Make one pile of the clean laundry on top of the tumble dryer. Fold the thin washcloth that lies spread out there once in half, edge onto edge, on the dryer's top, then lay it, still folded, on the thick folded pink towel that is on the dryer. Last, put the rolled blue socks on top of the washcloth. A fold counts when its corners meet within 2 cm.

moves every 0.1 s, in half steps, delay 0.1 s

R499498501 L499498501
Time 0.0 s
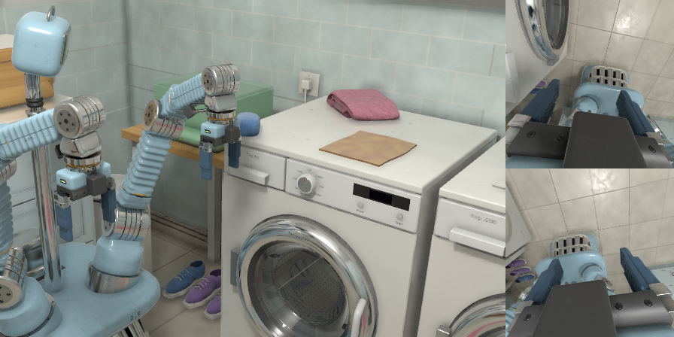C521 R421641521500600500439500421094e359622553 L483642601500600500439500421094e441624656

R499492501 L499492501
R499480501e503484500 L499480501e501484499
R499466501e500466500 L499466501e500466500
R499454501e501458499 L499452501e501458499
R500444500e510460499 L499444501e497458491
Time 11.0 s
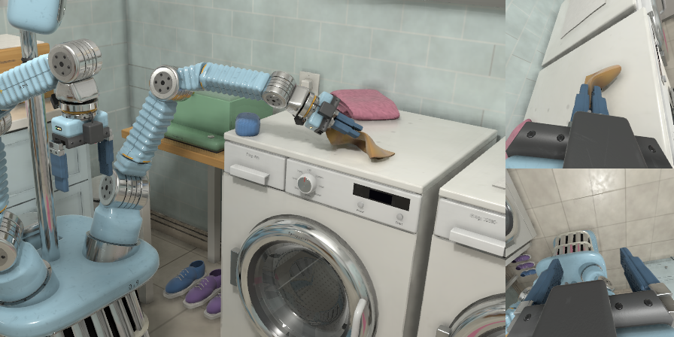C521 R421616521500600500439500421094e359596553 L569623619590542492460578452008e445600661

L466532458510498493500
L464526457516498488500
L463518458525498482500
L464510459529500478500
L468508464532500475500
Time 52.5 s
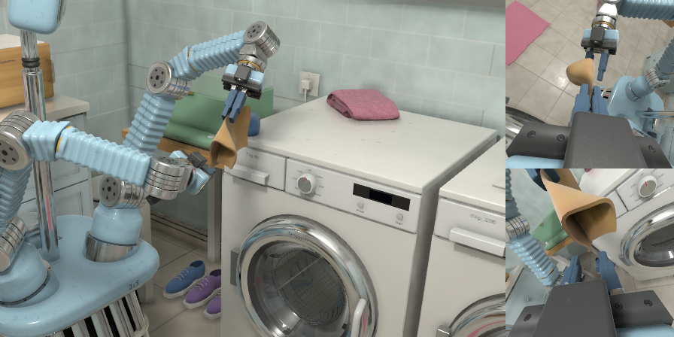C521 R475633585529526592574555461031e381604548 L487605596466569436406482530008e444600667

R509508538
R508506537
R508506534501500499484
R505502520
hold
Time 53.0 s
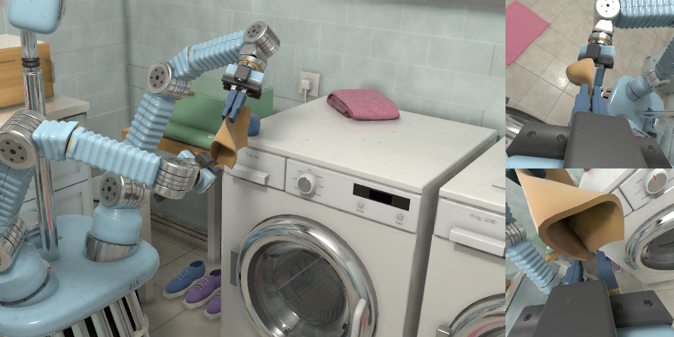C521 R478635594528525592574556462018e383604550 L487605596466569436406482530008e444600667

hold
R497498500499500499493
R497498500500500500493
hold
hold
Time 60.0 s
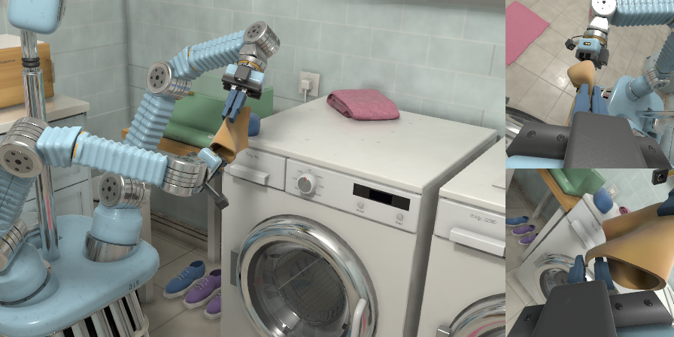C521 R482634593530526592557418505018e386607546 L487605596466569436406482530008e444600667

hold
hold
hold
R497496497
R496494493
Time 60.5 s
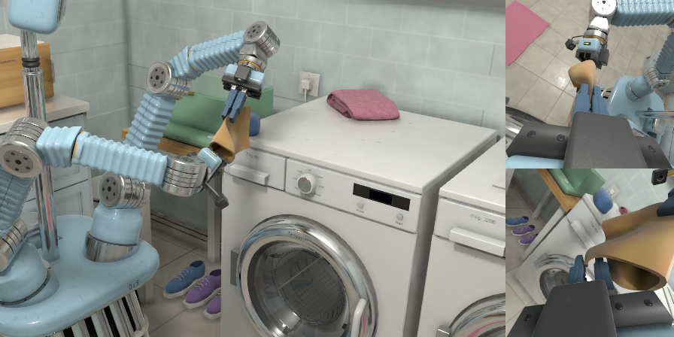C521 R482634593530526592557418505018e386607546 L487605596466569436406482530008e444600667

R489490477
R485486461
R483484453
R483484453501502504504
R483484459505508528500
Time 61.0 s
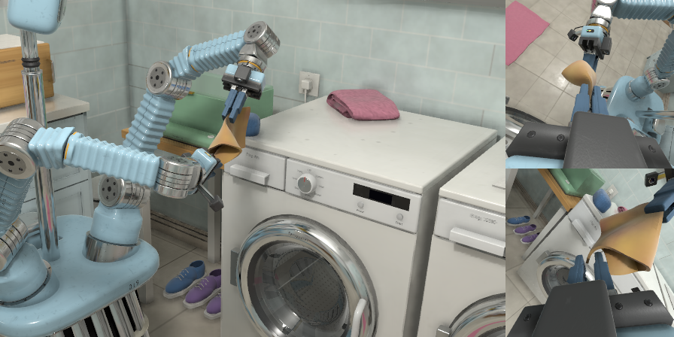C521 R479631583530526592558419504021e383607543 L487605596466569436406482530008e444600667

R485486467510514554504
R486488477512520568500
R486490483512524574503e498492513
R488490484514524572500e498492516
R489490486512524568500e500496511
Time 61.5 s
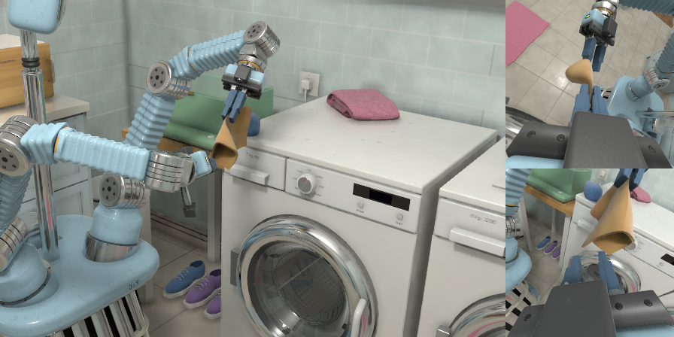C521 R476629577529533590591460485028e381606544 L487605596466569436406482530008e444600667

R490494487510522557500
R492494491507516543500
R493494496504510524500
R496496498500502508503
R497498500500500500500
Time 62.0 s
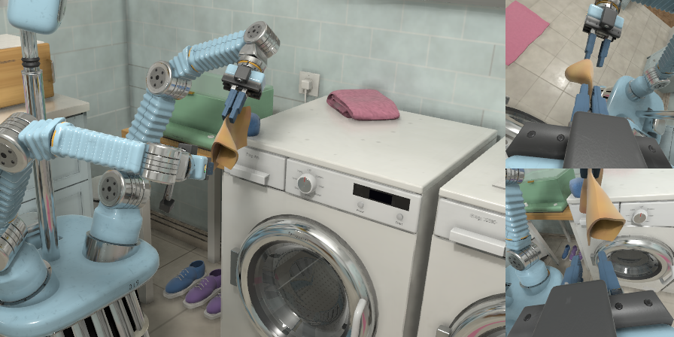C521 R474628574528538588595500469028e381605546 L487605596466569436406482530008e444600667

hold
hold
hold
hold
hold
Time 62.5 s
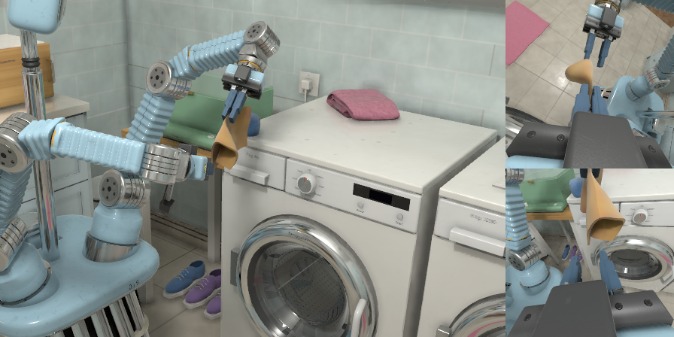C521 R474628574529538588595499469031e381605546 L487605596466569436406482530008e444600667

hold
hold
R491488479 L522490509500490497500
R484478457501500501506 L550484518499478496500
R477474441497502503500 L572476523496470496500
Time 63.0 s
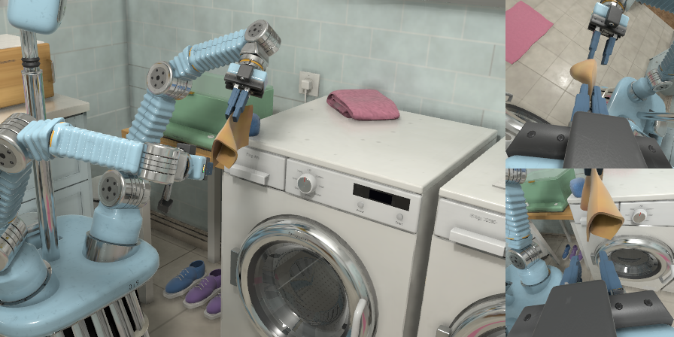C521 R473626570529538588595500469031e380605544 L493604598472570434404483522008e445600667

R470474437491508503523 L583474526496464496500
R462476440487516504500 L587476531499460496500
R455480446481522507520 L587478533497458494500
R455484452480524508500 L584484536496456493500
R455484452481524509518 L582490540496456493500
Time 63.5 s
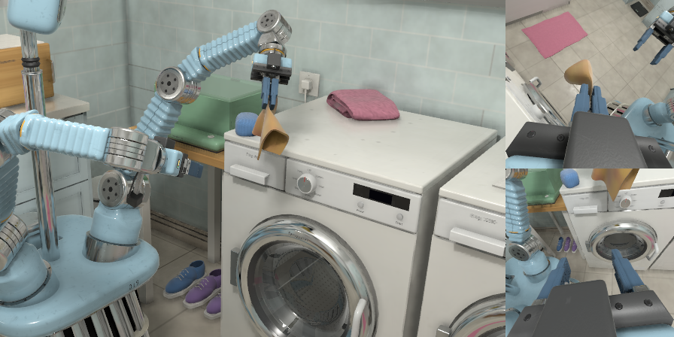C521 R464621556538549579590500457071e372602543 L514599605497568427401487492008e450602665

R457486452481522512500 L578494542496456493500
R460488458483520511509 L580496543496456493500
R468490467486518508500 L578498544497456491500
R477492475490512507500 L578498544497458491500
R486494488494506503500 L577500549499460490500
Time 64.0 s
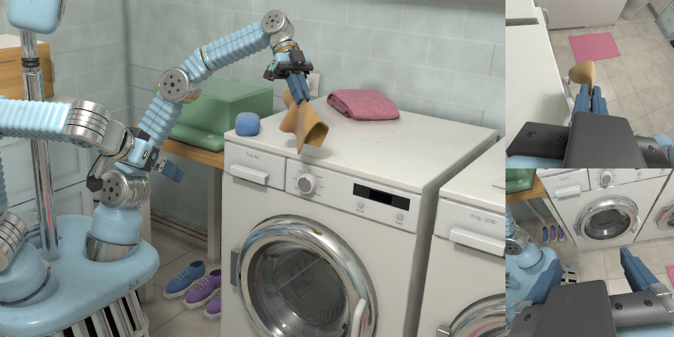C521 R454618544546563562580500440094e358599546 L538599617533565431413492451008e452603667

L576502551500460489500
R497496500 L571500554500464489500
L566502555502470487500
L562504557503476486500
L557504557505478487500
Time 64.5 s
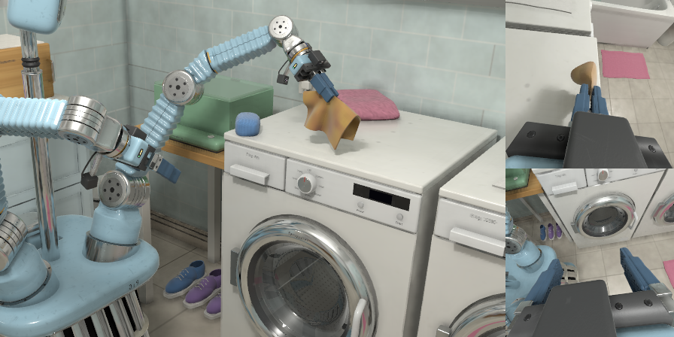C521 R453618544547564561579500439094e357598546 L557600631557560445430501428008e454605667

L551506554506482489500
L547508549507488490500
L540508542507492493500
L529508530507496496500
L514504517504498496500
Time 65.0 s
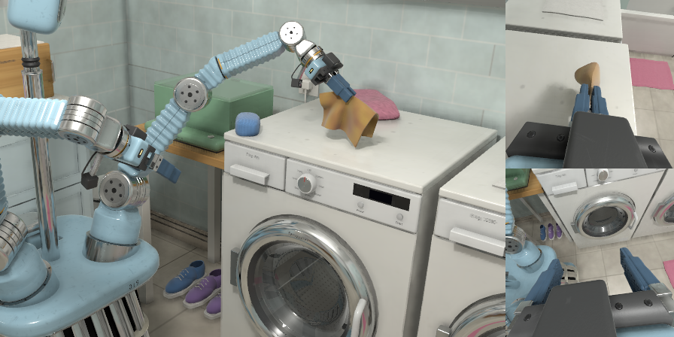C521 R453618544547564561579500439094e357598546 L568603642566559454438509422007e460609667

hold
hold
hold
L499496501
hold
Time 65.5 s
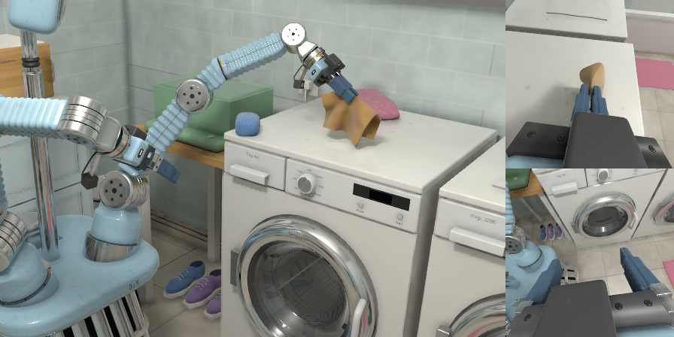C521 R453618544547564561579500439094e357598546 L570604644567559455438511422007e461610667

hold
hold
hold
hold
hold
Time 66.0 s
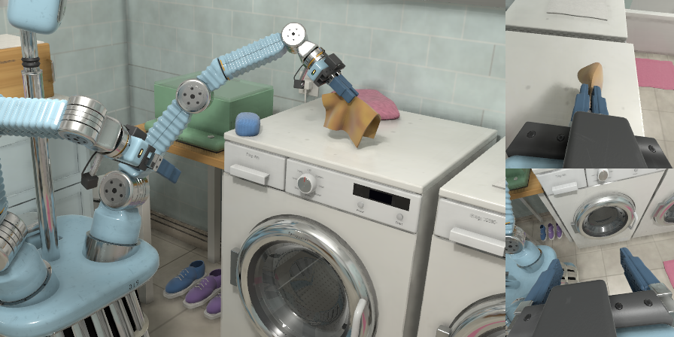C521 R453618544547564561579500439094e357598546 L570604644567559455438511422007e462610667

hold
hold
hold
hold
hold
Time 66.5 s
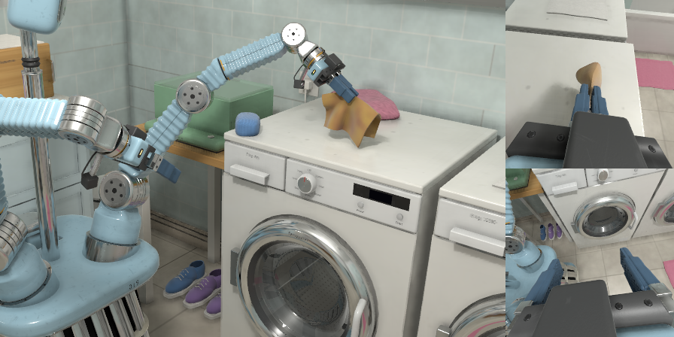C521 R453618544547564561579500439094e357598546 L570604644567559455438511422007e462610667

hold
hold
hold
hold
hold
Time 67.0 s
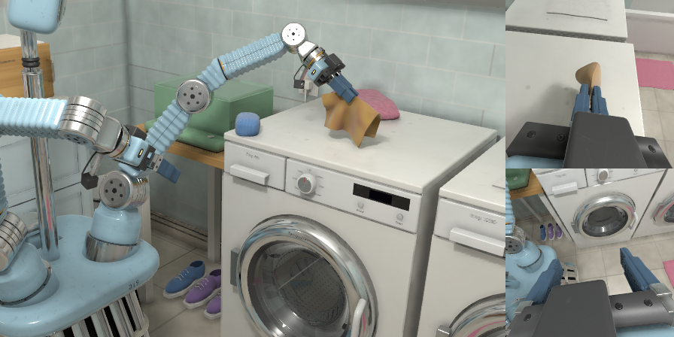C521 R453618544547564561579500439094e357598546 L570604644567559455438511422007e462610667

hold
hold
hold
hold
L494496497
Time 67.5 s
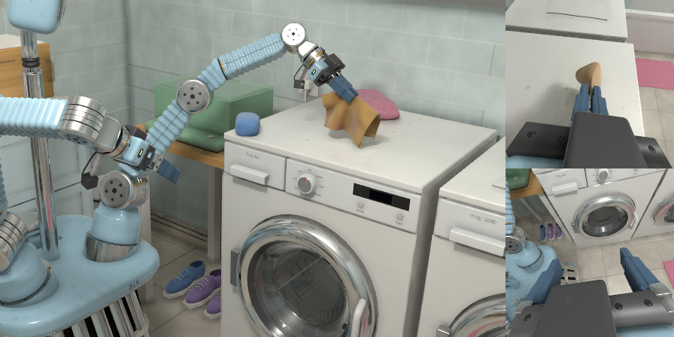C521 R453618544547564561579500439094e357598546 L570604644567559455438511422007e462610667

L486500486506498497500
L475504474510496496500
L468506467513498493500
L468510464516500491500
L470512462520500489500
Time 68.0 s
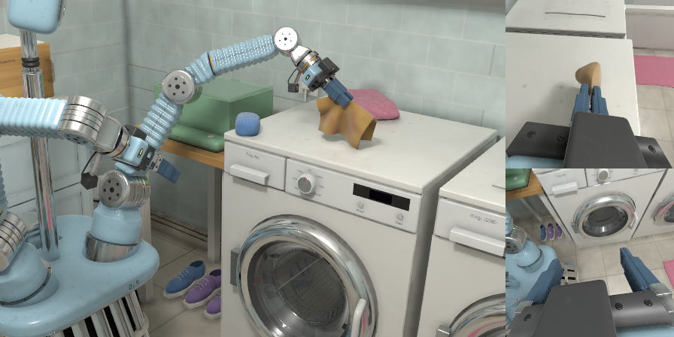C521 R453618544547564561579500439094e357598546 L564606637571559461440521423007e450603669

L470512462522498488500
L471514464524498485500
L475516468526500484500
L481514474523500486500
L485508481517500489500
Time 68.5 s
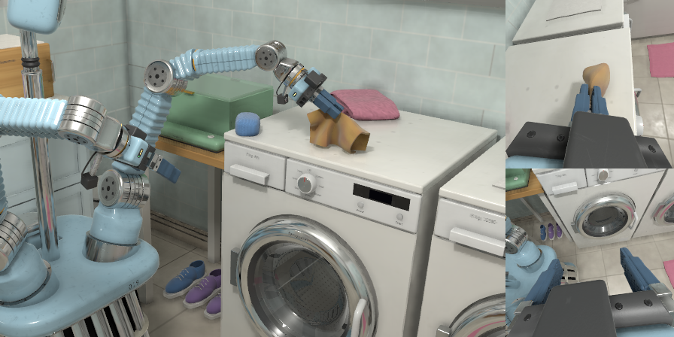C521 R453618544547564561579500439094e357598546 L558611629578557473444542429007e441599672

L490500490510500493500
hold
hold
hold
hold
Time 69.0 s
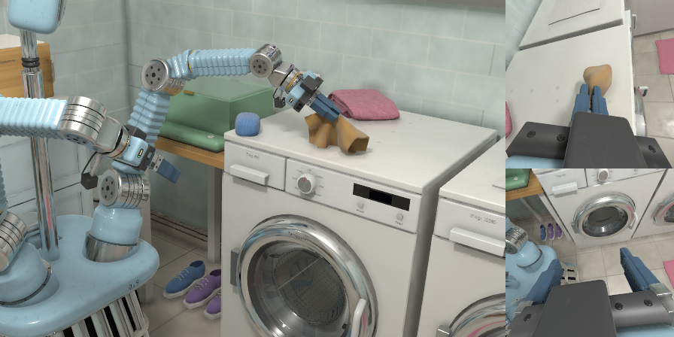C521 R453618544547564561579500439094e357598546 L557612627580555476446549431007e439599673

hold
hold
hold
L492506488507500496500
L485516476514498492500
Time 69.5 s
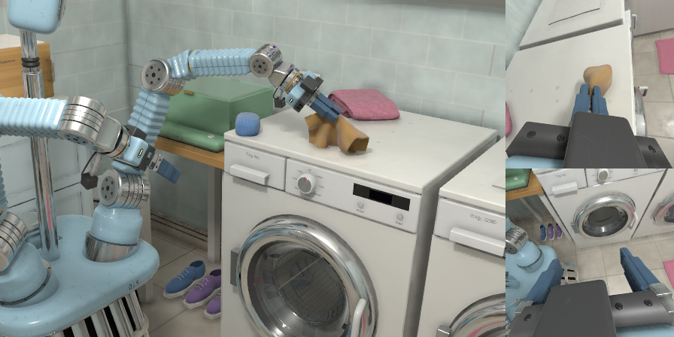C521 R453618544547564561579500439094e357598546 L557612627580555477446549431007e439599673

L484516471522498488500
L484514471524498485500
L485510473522498485500
L489506480517498489500
L493502490510500493500
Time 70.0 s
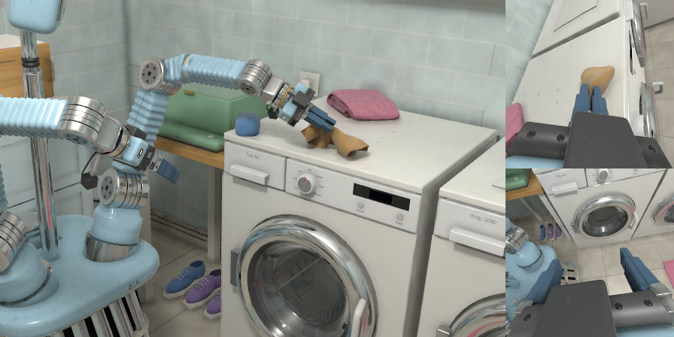C521 R453618544547564561579500439094e357598546 L553617619587549488454567441007e437598673

hold
hold
hold
hold
hold
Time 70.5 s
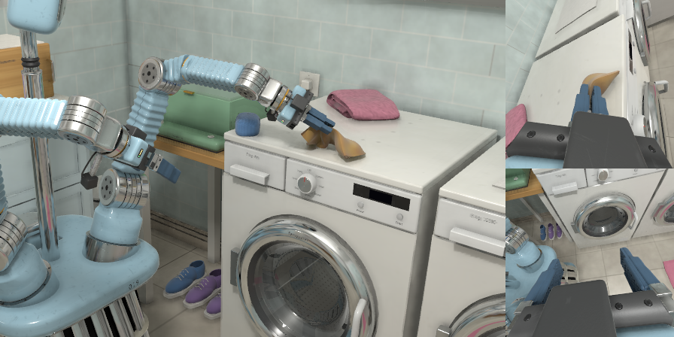C521 R453618544547564561579500439094e357598546 L553617619587547489455569443007e437598672

hold
L496506496509498495500
L495514489516498488500
L495518483519500485500
L493518481519500485500
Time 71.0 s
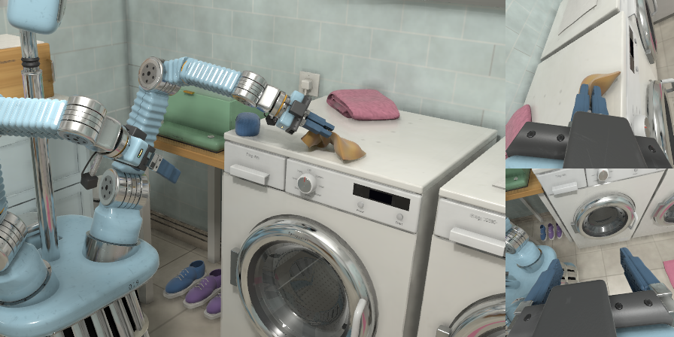C521 R453618544547564561579500439094e357598546 L552620617590543493460576448007e437598672

L493516484517500486500
L495512489514500489500
L496504493510500493500
L497500497
hold
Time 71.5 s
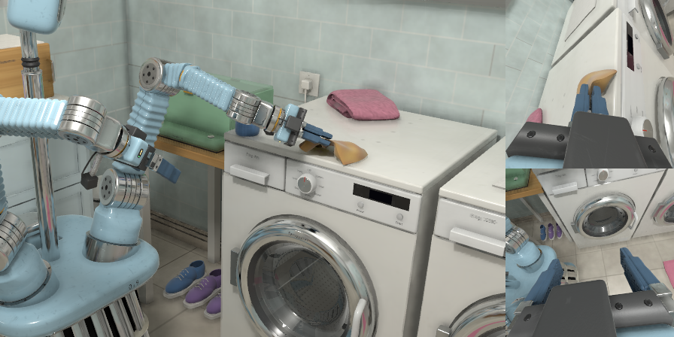C521 R453618544547564561579500439094e357598546 L551623614594535498468585459007e438598670

hold
hold
hold
hold
L499494501
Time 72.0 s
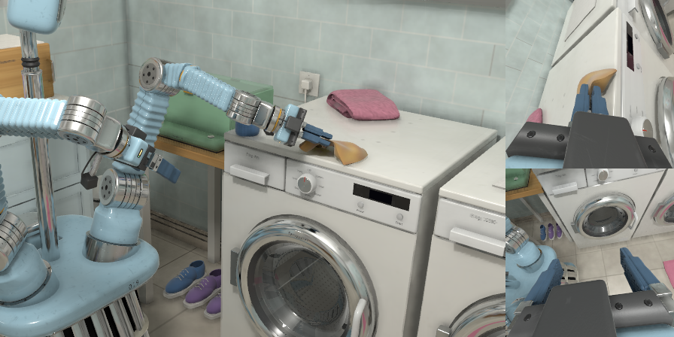C521 R453618544547564561579500439094e357598546 L551623614594535498467585459007e438598670

hold
hold
hold
L496508496509500492500
L493518490519502485500
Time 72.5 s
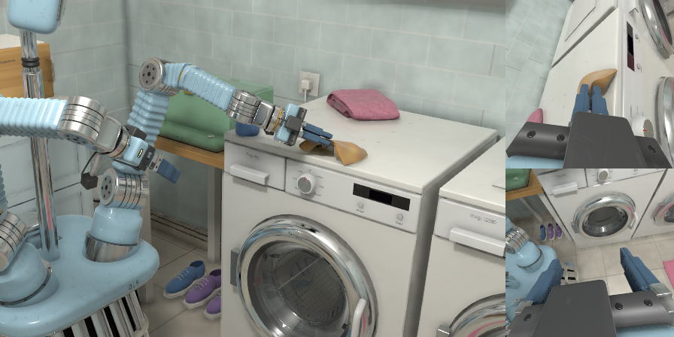C521 R453618544547564561579500439094e357598546 L551623614594534498468586459007e438598670

L490522487526502481500
L490522487527500479500
L489522486526500478500
L489518486526500478500e508500470
L489514488523500481500
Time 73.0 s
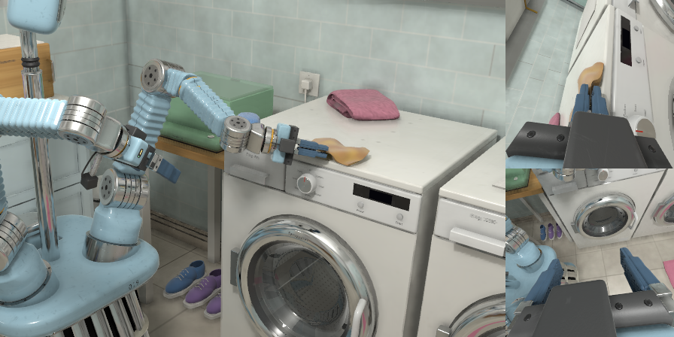C521 R453618544547564561579500439094e357598546 L549630610599516503485597481007e440598667

L489510488517500486500
L494504497510500493500
hold
L500496500501500499500
hold
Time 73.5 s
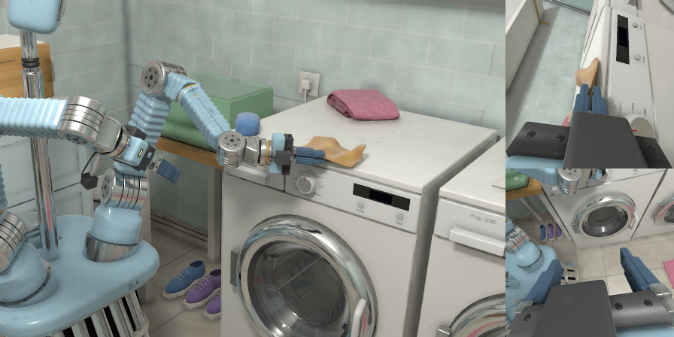C521 R453618544547564561579500439094e357598546 L548632608600507504493599491007e441598663

hold
hold
L498492504500498500500
L501488507
L503490509
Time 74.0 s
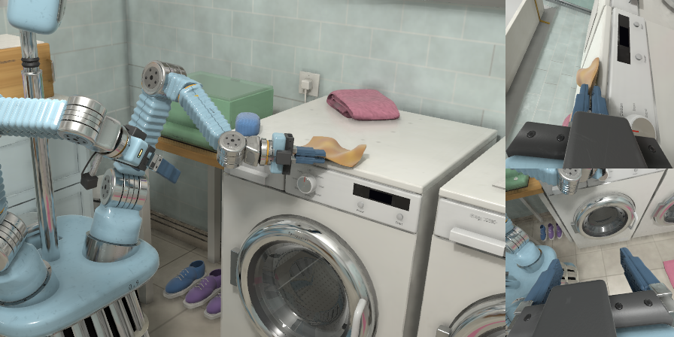C521 R453618544547564561579500439094e357598546 L548631609600507505493599491007e441598663

L504496510
L504498510
L505496509
L503496506
hold
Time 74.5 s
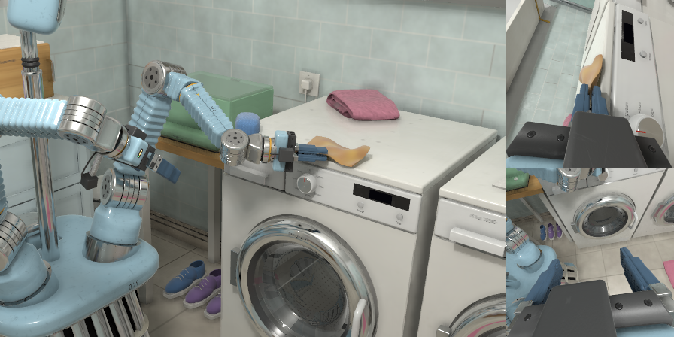C521 R453618544547564561579500439094e357598546 L550631611600507505493599491007e441598664

hold
hold
hold
hold
hold
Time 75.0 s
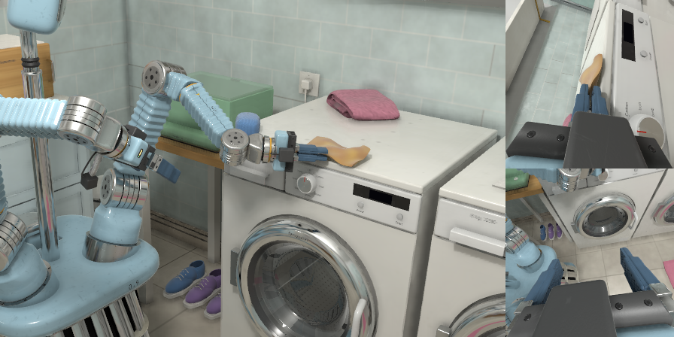C521 R453618544547564561579500439094e357598546 L550631611600507505493599491007e441598664

L499494501501500499510
L499492501501500499511
L499492501
L499494499500500500504
L496492496
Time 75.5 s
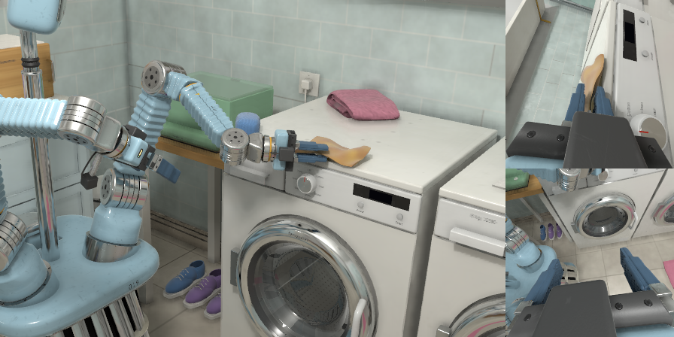C521 R453618544547564561579500439094e357598546 L550630611600506505494600492022e441598664

L490496490500500500504
L483496485
L474498478499500501503
L469490477493492504500
L471482478484484509500
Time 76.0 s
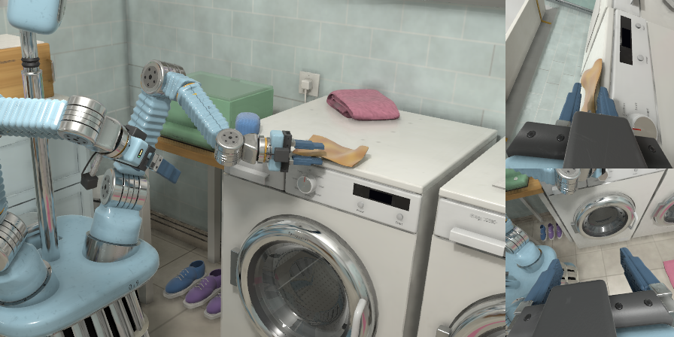C521 R453618544547564561579500439094e357598546 L546630607600507506493599491028e440598663

L485480490476472515500
L501480507466462519500
L510480513460460519500
L511478514459458515500
L511478514457458510500
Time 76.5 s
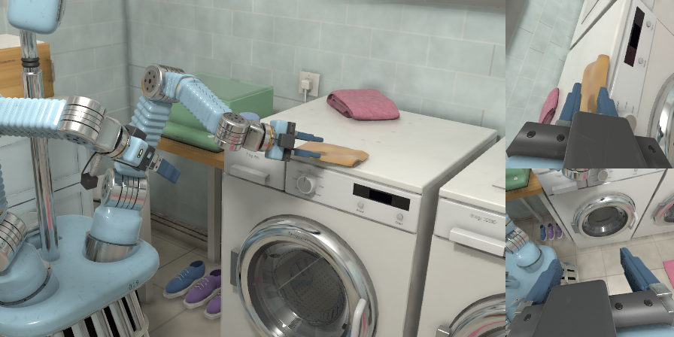C521 R453618544547564561579500439094e357598546 L545625607591527530486591460028e442599654

L511480514457460507500
L512480519457458505500
L514482517458458502500
L515484519458460496500
L516486523456460492500
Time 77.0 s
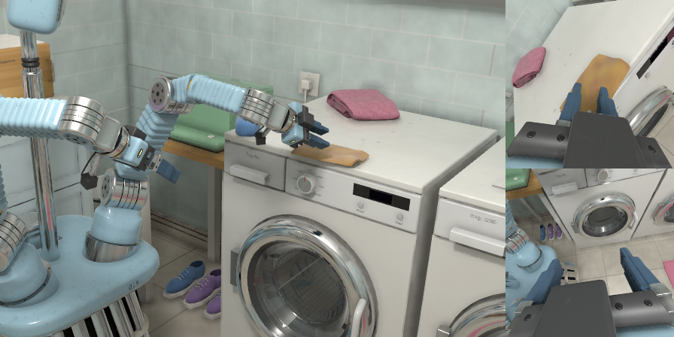C521 R453618544547564561579500439094e357598546 L549621611572550548508563423028e450604639

L518490527459460489500
L519496532459458486500
L522502537459458483500
L526508542461460479500
L527512543464462476500
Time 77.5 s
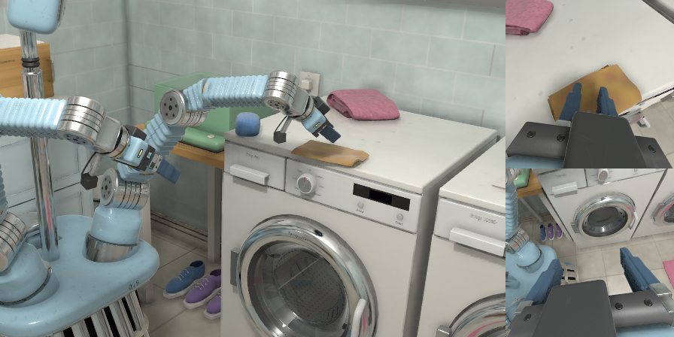C521 R453618544547564561579500439094e357598546 L554620619561561552542530415028e457609634

L526512542467464477500
L520508536474470478500
L515506527482478484500
L507502513492488491500
hold
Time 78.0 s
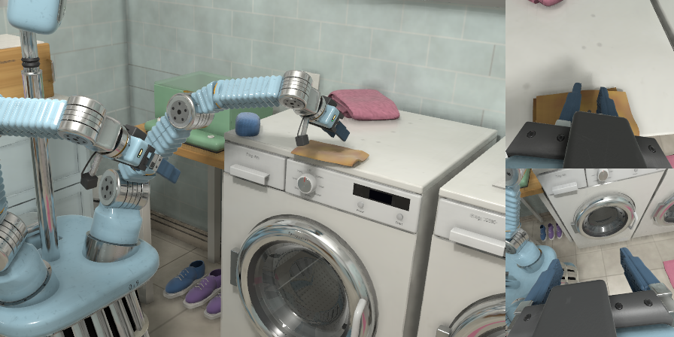C521 R453618544547564561579500439094e357598546 L560624628557563553567500426028e461612636

hold
hold
L506496503499518501500
L513496505496534504500
L518494508494546506500
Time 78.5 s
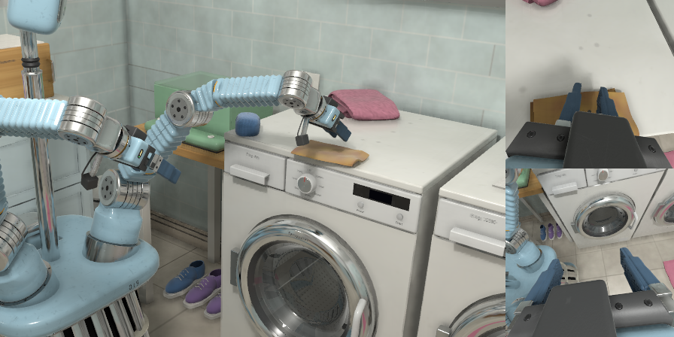C521 R453618544547564561579500439094e357598546 L562624628562564545558500419028e459609641

L524494505497554506500
L525494503497558506500
L525498503497558506500
L525500501498558507500
L524502499498558507500
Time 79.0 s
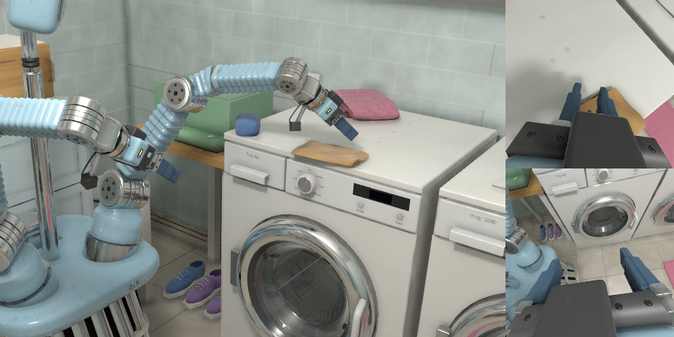C521 R453618544547564561579500439094e357598546 L569624629572568512516500401028e456606654

L524506496498558507500
L523510495500558506500
L523514492500556506500
L521514493500552506500
L517514495501542504500
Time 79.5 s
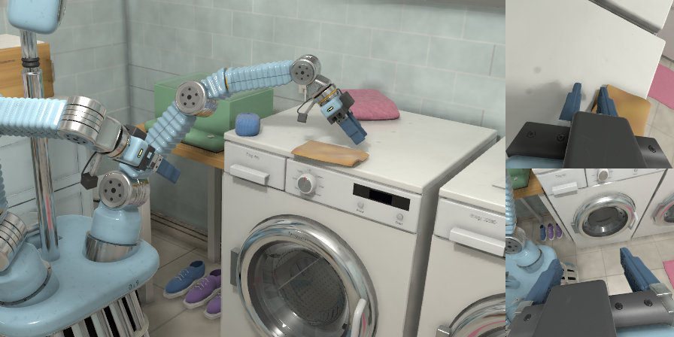C521 R453618544547564561579500439094e357598546 L575627628564573476465500407028e463611661

L510508496501532501500
L503502497500518500500
hold
hold
hold
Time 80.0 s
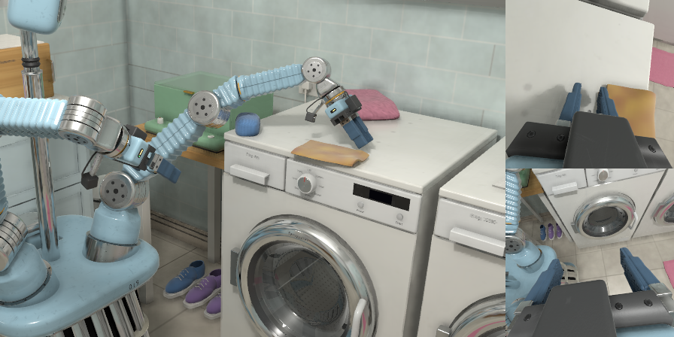C521 R453618544547564561579500439094e357598546 L578630627557574464447500415028e472618661

hold
hold
hold
L497496497
hold
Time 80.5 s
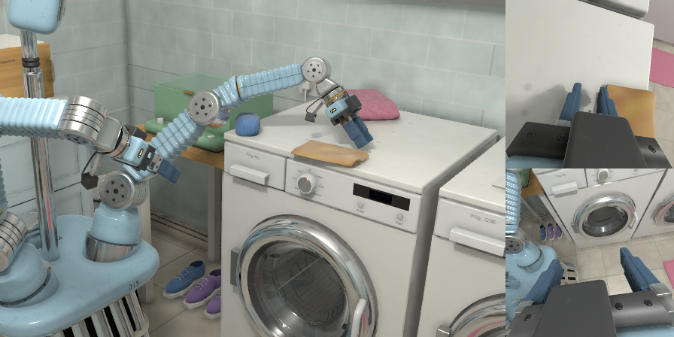C521 R453618544547564561579500439094e357598546 L578630627557574464447500415028e472618661

hold
hold
L501500501497500494500
L499504501493498487500
L497504500492498486500
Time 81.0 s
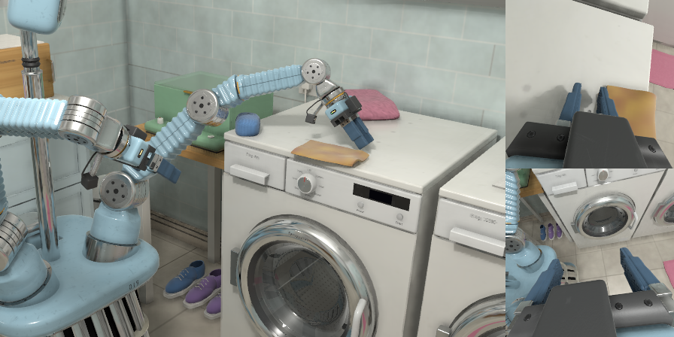C521 R453618544547564561579500439094e357598546 L578630627559572464447500415028e471617662

L494502500492500488500
L497500500496500493500
hold
hold
hold
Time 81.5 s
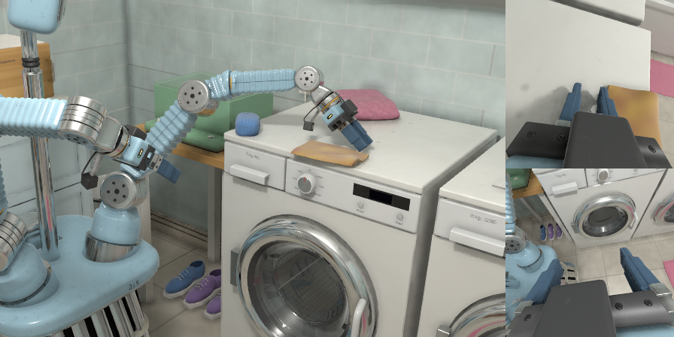C521 R453618544547564561579500439094e357598546 L578631627564566461448500415028e464612667

hold
hold
L497498500
L497500500
hold
